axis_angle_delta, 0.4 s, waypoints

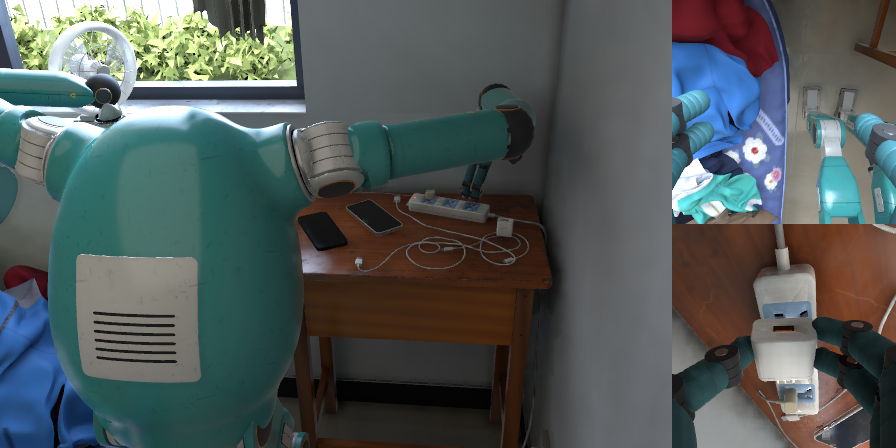R 547 -501 824, 16 13 -98, -93 36 -11, 34, tips 0 -25 145, 12 26 146, -12 25 146. L 369 276 892, 0 0 -100, 1 -100 0, 95, tips 0 57 146, 12 -56 146, -12 -56 146. Base. Camera -945 -409 1585, 86 14 -50, 13 -99 -5

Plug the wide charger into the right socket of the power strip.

right position: -0.1 0.1 0.9; rotation: -0.73 -0.30 0.61 33.0; gripper: 1.9; thumb: 0.0 2.7 -1.2; index: 0.0 -2.3 -0.8; middle: 0.0 -2.3 -0.8
left position: 0.0 0.0 0.0; gripper: 9.6; thumb: 0.0 0.0 0.1; index: 0.0 0.0 0.0; middle: 0.0 0.0 0.0
base: 0.0 0.0 0.0
